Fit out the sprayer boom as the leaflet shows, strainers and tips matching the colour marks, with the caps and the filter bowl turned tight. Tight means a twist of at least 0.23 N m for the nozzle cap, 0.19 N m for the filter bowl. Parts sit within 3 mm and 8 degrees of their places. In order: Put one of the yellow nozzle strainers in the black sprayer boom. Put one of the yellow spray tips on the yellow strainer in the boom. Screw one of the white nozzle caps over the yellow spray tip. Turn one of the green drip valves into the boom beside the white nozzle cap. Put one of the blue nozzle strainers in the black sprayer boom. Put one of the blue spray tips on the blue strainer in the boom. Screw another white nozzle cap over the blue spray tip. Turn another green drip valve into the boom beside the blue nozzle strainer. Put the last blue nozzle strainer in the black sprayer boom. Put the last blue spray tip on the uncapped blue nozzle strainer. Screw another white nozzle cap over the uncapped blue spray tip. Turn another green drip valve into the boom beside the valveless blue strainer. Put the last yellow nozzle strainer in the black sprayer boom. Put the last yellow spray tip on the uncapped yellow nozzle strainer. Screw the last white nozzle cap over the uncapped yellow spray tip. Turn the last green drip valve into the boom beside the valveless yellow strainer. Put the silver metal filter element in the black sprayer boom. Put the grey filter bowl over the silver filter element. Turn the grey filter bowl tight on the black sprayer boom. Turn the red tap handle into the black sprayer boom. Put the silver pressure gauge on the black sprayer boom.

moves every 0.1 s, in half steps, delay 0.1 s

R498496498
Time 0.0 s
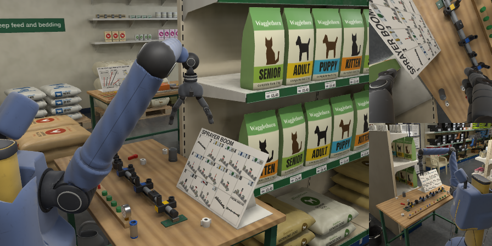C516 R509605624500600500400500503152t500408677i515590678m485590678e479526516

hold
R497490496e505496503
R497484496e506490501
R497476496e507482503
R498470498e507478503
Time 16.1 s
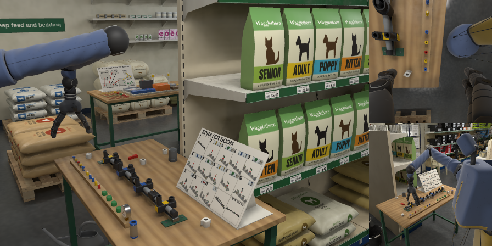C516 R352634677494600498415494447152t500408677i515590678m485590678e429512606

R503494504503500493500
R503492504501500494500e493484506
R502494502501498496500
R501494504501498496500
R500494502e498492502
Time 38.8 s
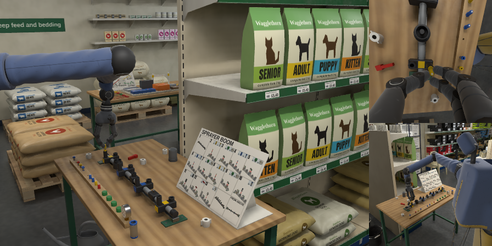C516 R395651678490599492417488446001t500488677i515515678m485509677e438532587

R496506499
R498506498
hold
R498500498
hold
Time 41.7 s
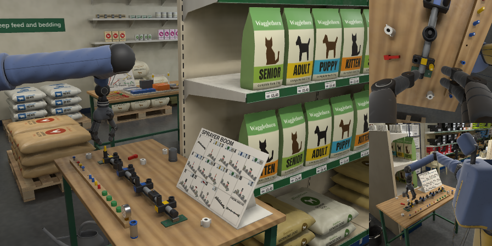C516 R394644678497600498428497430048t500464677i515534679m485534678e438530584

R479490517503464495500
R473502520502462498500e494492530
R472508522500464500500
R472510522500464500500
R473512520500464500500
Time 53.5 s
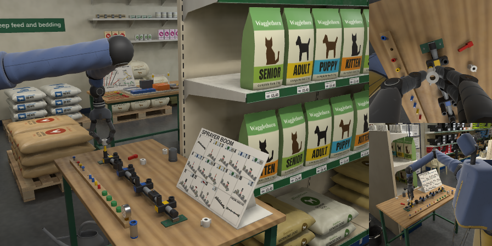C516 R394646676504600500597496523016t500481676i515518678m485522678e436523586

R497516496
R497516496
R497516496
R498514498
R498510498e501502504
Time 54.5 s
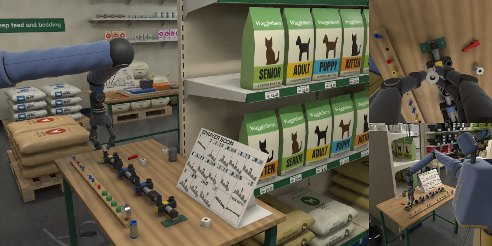C516 R394653675504600500597496523016t500481676i515518678m485522678e437525588

R496498501
R496500501
R496504501
R498506498
R498506498
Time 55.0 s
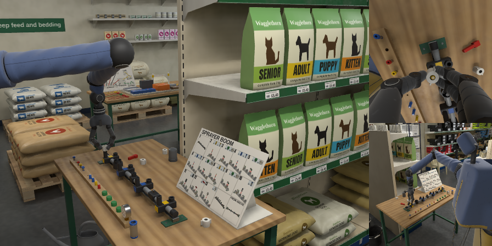C516 R394654676504600500597496523016t500481676i515518678m485522678e436525589

R498506498
R498506498
R498506498
R498504498
R498502498
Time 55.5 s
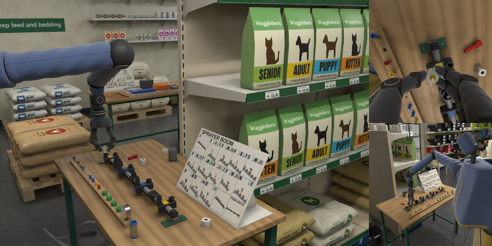C516 R394657676504600500597496523016t500481676i515518678m485522678e436526590

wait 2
Rt500514495i500491497m500486495
Rt500515494i500490496m500484494
R496496499500502500500t500517493i500488496m500483493
R496496499500510500500
R496498501500520500500
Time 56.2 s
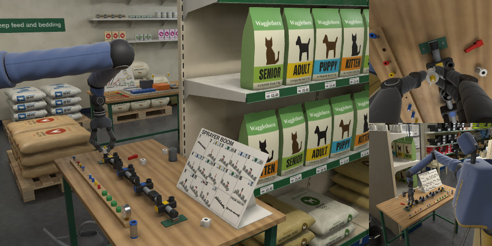C516 R394657676504600500597496522016t500481676i515517678m485522678e436526590

R496498501500534500500
R498496500500546500500
R498496500500558500500e499502504
R498498502500566500500
R498496502500568500500
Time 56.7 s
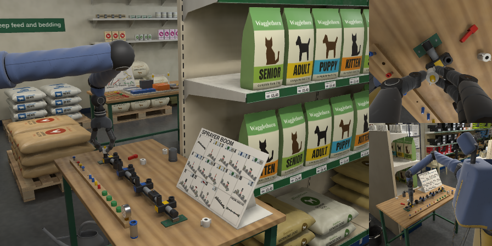C516 R394657676503600498599497487016t500481676i515517678m485522678e436527590

R498496500500570500500
R500496500500570500500e500506502
R500496500500570500500
R500496500500570500500
R500496500500570500500
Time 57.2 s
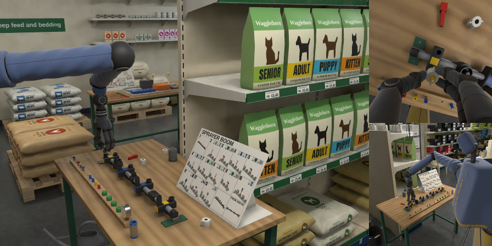C516 R394657677501600497572497430016t500481676i515517678m485522678e437528591

R500496498500568500500e501506496
R500496498500568500500
R500494498500570500500
R500494498500572500500
R500494498500572500500e502506491
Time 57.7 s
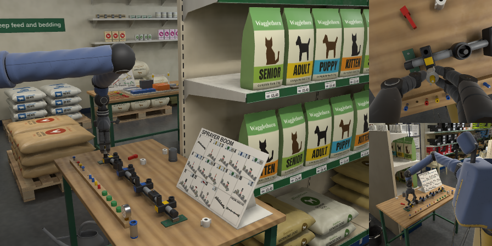C516 R395657677499600497516497401016t500481676i515517678m485522678e437530589

R497494496500570500500
R495494497500570500500i500493497m500480493
R493494497500572500500
R491494498500572502500t500517493i500498498m500479492
R491494498500570502500i500501499m500478492e501506487
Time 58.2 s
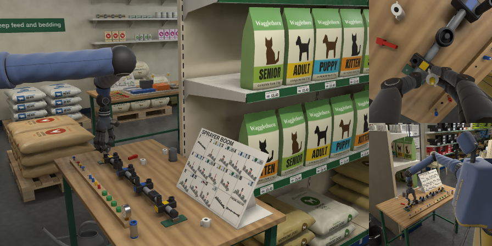C516 R396658676498600497448497415013t500481676i515509676m485524678e438533585

R492494500500572500500
R490492500500570500500i500506502m500481493
R491494504502564500500
R492494502502558502500i500507503m500474491
R490494502500546502500t500521491i500498498m500476493e501502494
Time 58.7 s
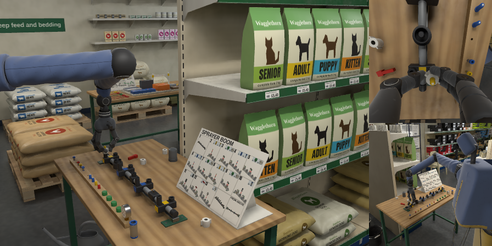C516 R397658675497600499411497454019t500478677i515507674m485531679e438534583

R488494502500534500500
hold
Ri500501501m500474493
R491494506500502502500
hold
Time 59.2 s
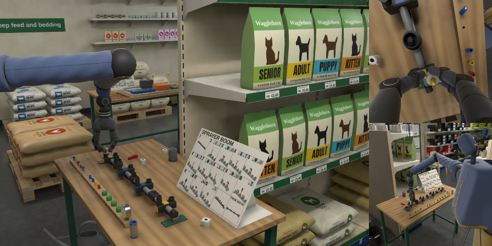C516 R396658675497600500403497476019t500477677i515505673m485532680e439535582

hold
Rt500517494m500480495
Rt500506498i500501500m500493499
Rt500499500m500501500
Rt500498500i500503500m500502500
Rt500498500i500505501m500503500
Rt500497500i500507501m500504500
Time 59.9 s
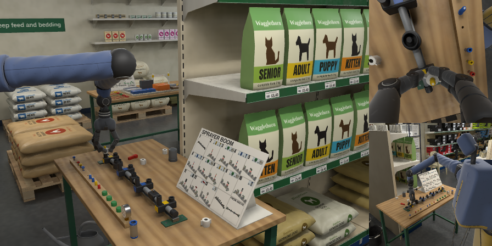C516 R396658674496600500403496477023t500474678i515504673m485534680e439535581

Rt500489499i500520504m500509499
R491494508502500500500t500483498i500536505m500512498
Rt500488499i500540505m500507498
Rt500495500i500541505m500500499
Ri500517501m500495500
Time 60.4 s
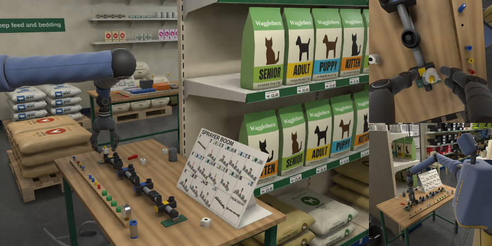C516 R395657676496600501403496477060t500459676i515537677m485545678e439535582

R499496496i500500501m500495500
Ri500492500
hold
hold
hold
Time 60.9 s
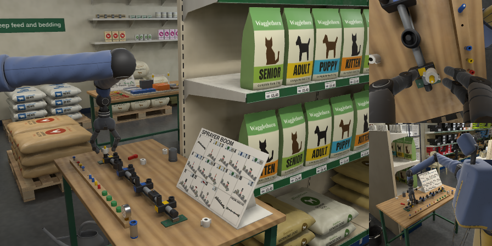C516 R396657675496600501403496477059t500459677i515540678m485540678e439535582

hold
R498488498e500494500
R498472498e500478500
R498456498e500462500
R497448496e500454500
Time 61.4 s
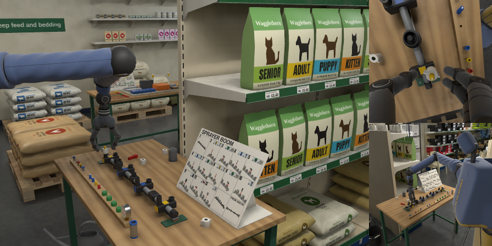C516 R396654676496600500403496477058t500459677i515540678m485540678e439532582

R498440498e500452498
R498444498e500458498
R498452498e500462500
R498454498e500460502
R498456498e500458502
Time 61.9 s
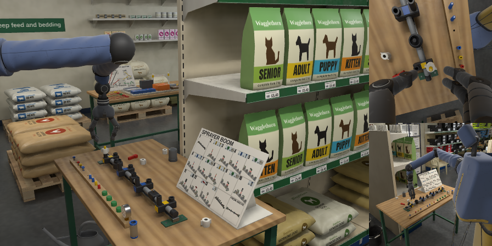C516 R396640675496600500403496477058t500459677i515540678m485540678e439520581

R496466499e499460504
R496482499
hold
hold
hold
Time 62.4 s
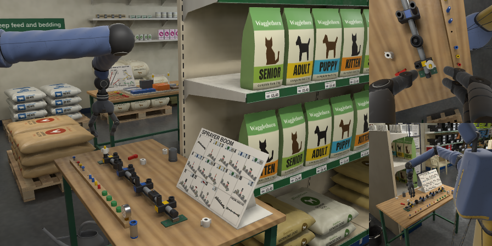C516 R396635676496600500403496477058t500459677i515540678m485540678e439512582

hold
R498496490t500504500i500497500m500496500
R500498480500498500500t500505500i500495500m500495500
R505502466500496500500t500506500m500495500
R507504456500496498500t500506500i500495500m500495500
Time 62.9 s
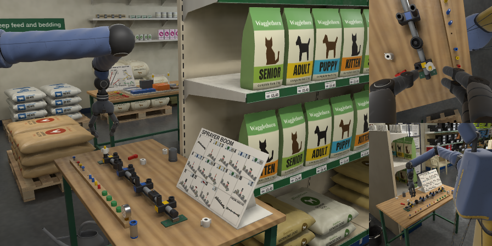C516 R396635673496600500403496476052t500463677i515537678m485536678e439512580

R509506443500494498500i500495500m500495500
R510508430500492500500t500502500i500499500m500499500
R515510417500492500500t500506498i500496499m500496499
R517512407500490498500t500501500i500498500m500498500e502520403
R516514403500490498500
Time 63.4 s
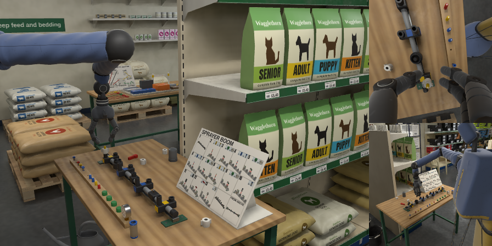C516 R400638655497600500405497470039t500470676i515532678m485531678e441517563

R517514405500490498500
R517514405500490498500t500499500
R517512407500490498500
R517512405500490498500
R517512405500490498500
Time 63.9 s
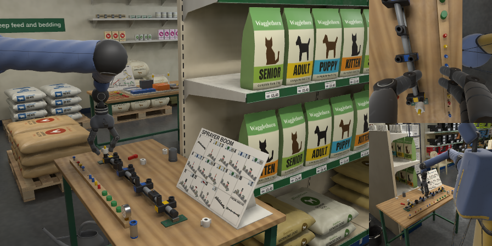C516 R406643627498600501408499460040t500468677i515531678m485530678e437526529

R517514405500490498500
R515514405498490498500
R517514405498490498500e459526392
R517512407500490498500
R514516411500492498500
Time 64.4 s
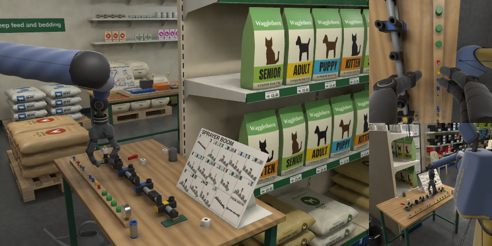C516 R410647604499600500412499452040t500468677i515531678m485530678e430531506

R513522416500492498500
R511532434500492500500e469494439
R509542453500494500500e483482469
R505546474e502474500
R500544492500498498500e512468520
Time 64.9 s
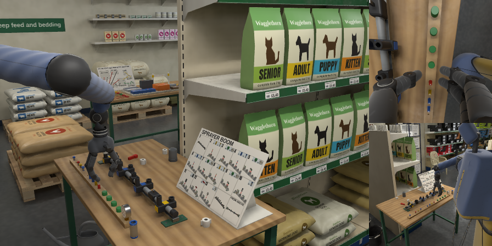C516 R414656587500600500415500447040t500468677i515531678m485530678e420532487

R498542498
R498530502
R497524496
R498512498
hold
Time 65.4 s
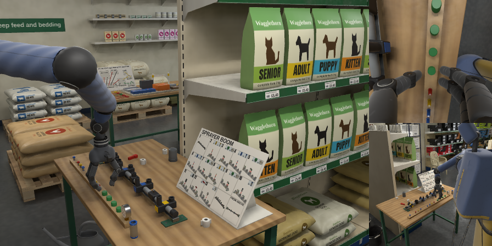C516 R414665586500600500416500446040t500468677i515531678m485530678e423527492

hold
hold
hold
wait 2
R498498502
hold
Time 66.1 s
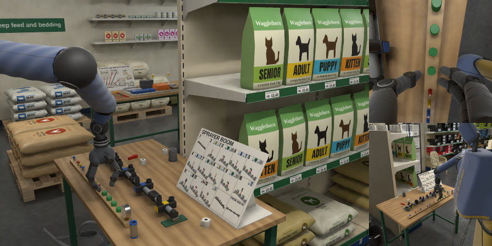C516 R414666587500600500416500446040t500468677i515531678m485530678e424527492

hold
R496496499
hold
R498500498
R498506498
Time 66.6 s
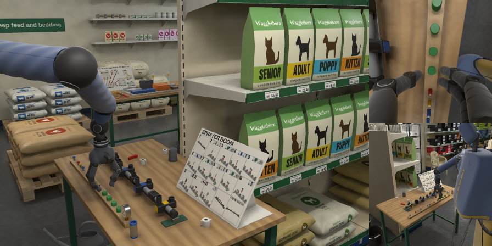C516 R414666587500600500416500446040t500468677i515531678m485530678e424527492

R496512499
R496518499
R496520499
R497518496e507492513
R500512498
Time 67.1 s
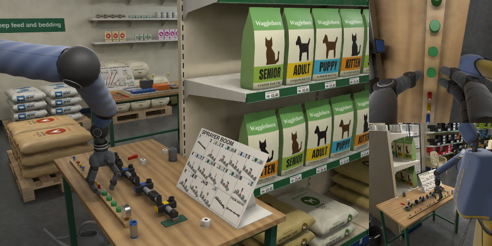C516 R413671587500600500416500446040t500468677i515531678m485530678e425527495

R498508498e507488513
hold
hold
R498498498
hold
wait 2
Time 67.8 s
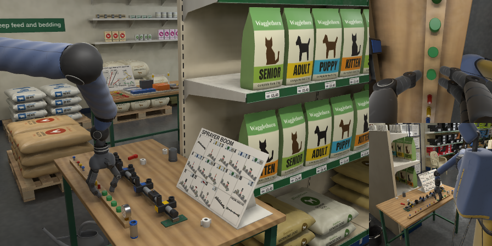C516 R413673587500600500416500446040t500468677i515531678m485530678e427525498

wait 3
Rt500505500i500495500m500495500
hold
Rt500505500m500495500
Rt500505500i500495500m500495500
Rt500505500m500495500
Rt500505500i500495500m500495500
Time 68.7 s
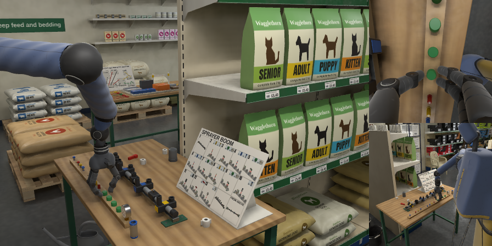C516 R413673587500600500416500446027t500475677i515525678m485524678e427525498

Rt500505500i500495500m500495500
Rt500505500i500495500m500495500
Rt500505500i500495500m500495500
Rt500499500i500495500m500494500
R497498496t500501500i500499500m500499500
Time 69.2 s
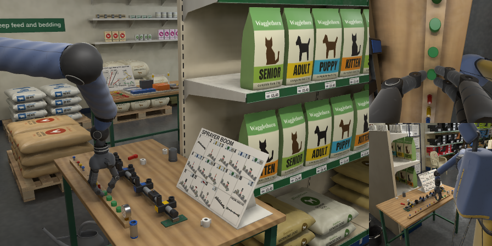C516 R414673587500600500416500446015t500481677i515518678m485518679e427525498

Rt500505498i500498499m500497498
R498498498t500510496i500497498m500495497
Rt500512496i500494498m500493497
Ri500494498m500492497
R498492498
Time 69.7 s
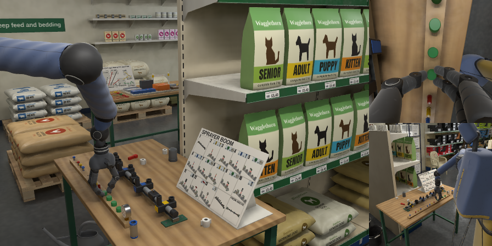C516 R414673586500600500416500446013t500482676i515517678m485517678e426525498

R498486498
R496476499500498500500
R496466499
R498456498500498500500
R498444500500496500500
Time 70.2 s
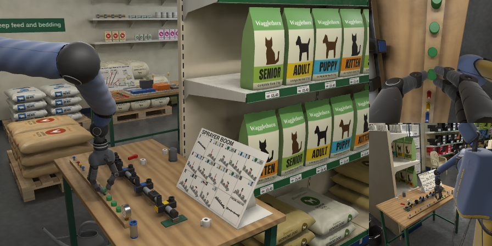C516 R413667586500600500416500445012t500482676i515517678m485517678e425524495

R498432500500496500500e484500471
R498422502500494500500
R498418509498490500500e487502478
R495414524498484500500
R495428544498478500500
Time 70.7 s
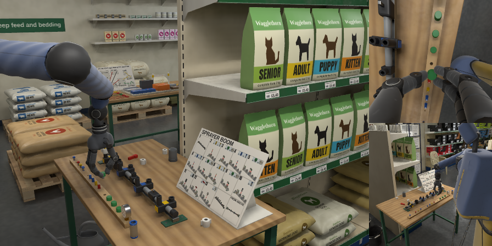C516 R413648588500600501420501440012t500482676i515517678m485517678e421524487

R493450563498470500500
R490470580498464500500
R491486586500462500500
R491494586500464500500
R491496586500464500500
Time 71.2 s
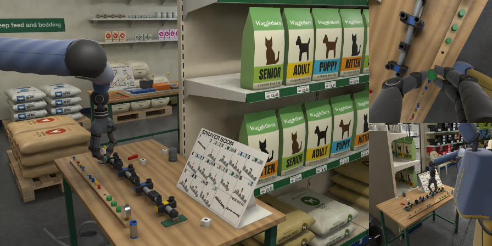C516 R412639606500600500441500419012t500482676i515517678m485517678e429522502

R491496586500464498500
R491496584500464498500
R489496584502464500500
R489496584502464500500
R489496582502462500500
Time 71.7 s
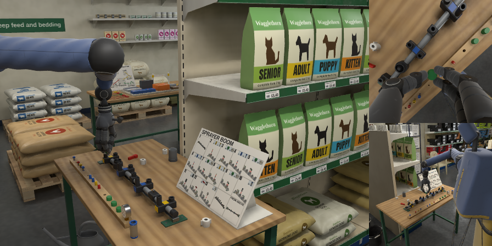C516 R410639629500600500472500404012t500482676i515517678m485517678e437523528

R491496584500462500500
R491496584500464500500
R491496584502464500500
R490496582502464500500e505496581
R491494584502464498500
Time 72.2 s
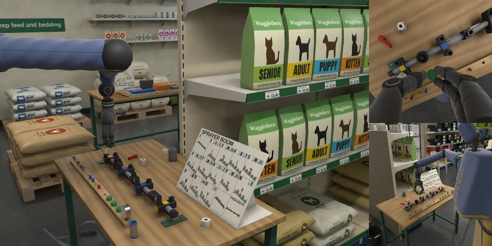C516 R409639652500600500506500400012t500482676i515517678m485517678e440524551

R491494584502464498500
R488498580502464500500
R490500582502464500500
R490502580502464500500e490498582
R490514568500470500500
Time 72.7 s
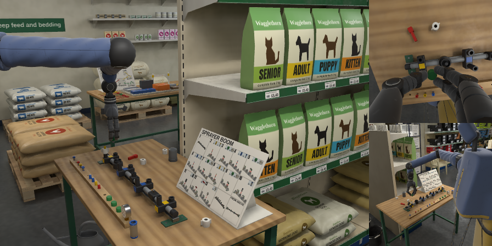C516 R407639674500600500539500408012t500482676i515517678m485517678e440524574

R492532549502476498500
R495548526502484498500
R498548509
R498542498502498500500
R497532496502498500500
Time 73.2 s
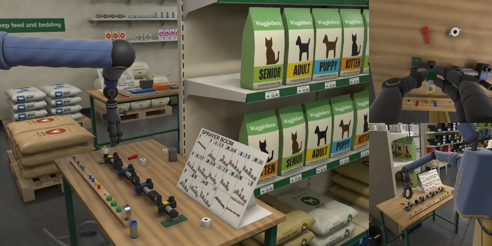C516 R406650684500600500553500415012t500482676i515517678m485517678e438526588

R497524496
R498516498
R498508498
R498502498
hold
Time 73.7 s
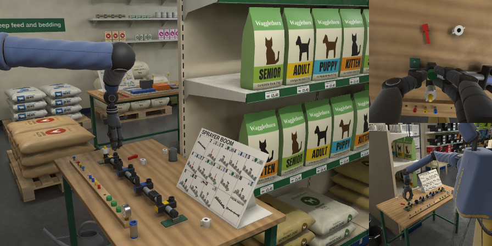C516 R406656684500600500554500416012t500482676i515517678m485517678e437529589

hold
hold
R498498498500498500500
R498500498
R496504499
R495506497
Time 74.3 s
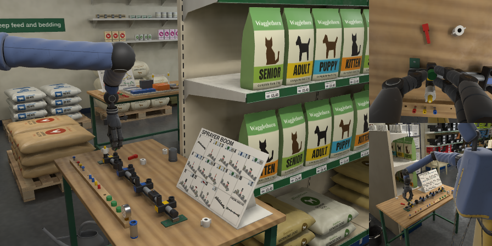C516 R406656684500600500554500416012t500482676i515517678m485517678e437529589

R497508496
R498508498
R498508498
R498508498
R498508498
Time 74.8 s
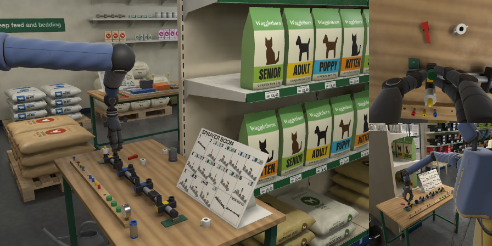C516 R406659684500600500554500416012t500483676i515517678m485517678e437530589

R498510498
R498508498
R497508496
hold
hold
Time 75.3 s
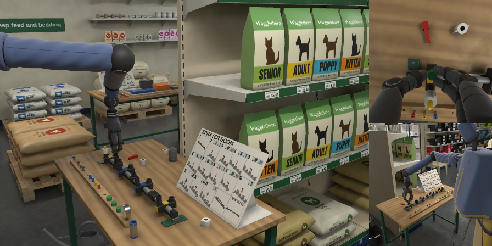C516 R406661684500600500554500416012t500483676i515517678m485517678e437531590

hold
Rt500513494i500489496m500489496
Rt500517492i500486495m500486495
R498506498
R498506498t500517493i500486495m500485495
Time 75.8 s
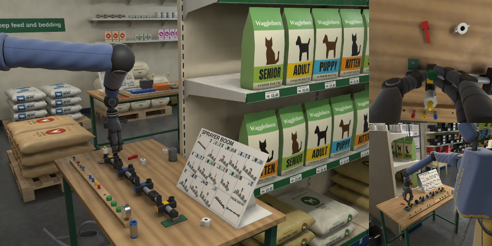C516 R406661684500600500554500416011t500483676i515517677m485517678e437531590

R497508496
R497510496
R498510498
R498508498
hold
